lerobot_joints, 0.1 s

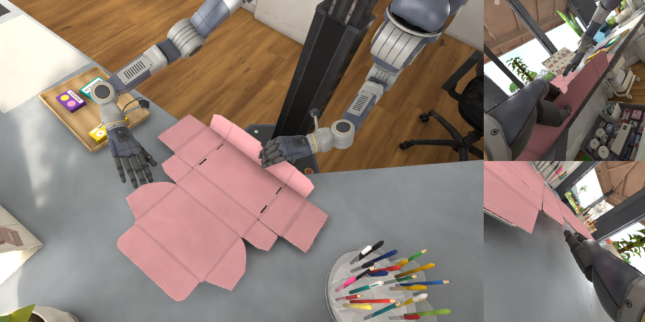R joints 25 51 -37 29 92 -69 -111, 642 -175 742, 31 30 -90, 17 91 37, 29, tips 55 104 74, 27 143 97, 4 153 102, -18 145 98, -40 123 85. L joints 0 -37 5 118 77 -40 -84, 345 97 788, 46 -34 -82, -67 48 -57, 0, tips 21 -46 121, 22 -61 126, 5 -49 123, -13 -66 119, -28 -86 110. Torso joints 530. Base. Camera 807 282 1554, -45 -26 -86, -65 75 11
{"right_j1.pos": 25.2, "right_j2.pos": 51.0, "right_j3.pos": -37.1, "right_j4.pos": 29.2, "right_j5.pos": 92.1, "right_j6.pos": -68.9, "right_j7.pos": -110.9, "right_grip.pos": 30, "right_thumb_x.pos": 55.5, "right_thumb_y.pos": 104.1, "right_thumb_z.pos": 74.2, "right_index_x.pos": 26.6, "right_index_y.pos": 143.5, "right_index_z.pos": 96.7, "right_middle_x.pos": 4.2, "right_middle_y.pos": 153.2, "right_middle_z.pos": 102.3, "right_ring_x.pos": -17.7, "right_ring_y.pos": 144.7, "right_ring_z.pos": 97.7, "right_little_x.pos": -39.9, "right_little_y.pos": 122.6, "right_little_z.pos": 85.4, "left_j1.pos": 0.1, "left_j2.pos": -37.3, "left_j3.pos": 5.5, "left_j4.pos": 117.5, "left_j5.pos": 76.8, "left_j6.pos": -40.5, "left_j7.pos": -83.6, "left_grip.pos": 0, "left_thumb_x.pos": 20.9, "left_thumb_y.pos": -45.9, "left_thumb_z.pos": 120.6, "left_index_x.pos": 21.7, "left_index_y.pos": -61.4, "left_index_z.pos": 126.3, "left_middle_x.pos": 4.8, "left_middle_y.pos": -48.7, "left_middle_z.pos": 123.4, "left_ring_x.pos": -12.7, "left_ring_y.pos": -66.4, "left_ring_z.pos": 118.6, "left_little_x.pos": -28.0, "left_little_y.pos": -85.7, "left_little_z.pos": 110.0, "t1.pos": 530.0, "forward.pos": 0.0, "left.pos": 0.0, "turn_left.pos": 0.0}

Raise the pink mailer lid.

{"right_j1.pos": 24.8, "right_j2.pos": 51.0, "right_j3.pos": -36.9, "right_j4.pos": 29.0, "right_j5.pos": 92.2, "right_j6.pos": -68.7, "right_j7.pos": -110.8, "right_grip.pos": 31, "right_thumb_x.pos": 55.2, "right_thumb_y.pos": 103.8, "right_thumb_z.pos": 74.5, "right_index_x.pos": 26.6, "right_index_y.pos": 143.3, "right_index_z.pos": 97.1, "right_middle_x.pos": 3.7, "right_middle_y.pos": 153.9, "right_middle_z.pos": 101.4, "right_ring_x.pos": -17.6, "right_ring_y.pos": 144.7, "right_ring_z.pos": 97.8, "right_little_x.pos": -39.9, "right_little_y.pos": 122.7, "right_little_z.pos": 85.4, "left_j1.pos": 0.2, "left_j2.pos": -37.2, "left_j3.pos": 5.7, "left_j4.pos": 116.8, "left_j5.pos": 77.8, "left_j6.pos": -40.6, "left_j7.pos": -84.4, "left_grip.pos": 0, "left_thumb_x.pos": 17.0, "left_thumb_y.pos": -61.3, "left_thumb_z.pos": 113.2, "left_index_x.pos": 21.3, "left_index_y.pos": -53.2, "left_index_z.pos": 123.9, "left_middle_x.pos": 5.1, "left_middle_y.pos": -40.4, "left_middle_z.pos": 119.1, "left_ring_x.pos": -12.0, "left_ring_y.pos": -66.4, "left_ring_z.pos": 118.2, "left_little_x.pos": -27.9, "left_little_y.pos": -86.5, "left_little_z.pos": 110.0, "t1.pos": 530.0, "forward.pos": -0.1, "left.pos": 0.1, "turn_left.pos": 0.0}
